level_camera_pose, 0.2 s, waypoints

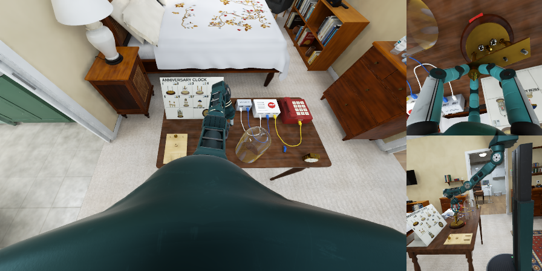R 131 722 468, 0 100 0, -70 0 71, 22, tips 0 -20 152, 16 9 153, -17 10 153. Base. Head -3 62. Camera 877, 0 89 46, 100 0 0
R533681367500600500430500571022t500500500i500500500m500500500 B500500500 E500500

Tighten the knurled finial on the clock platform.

R533681367500600500406500533025t500498500m499501500 B500500499
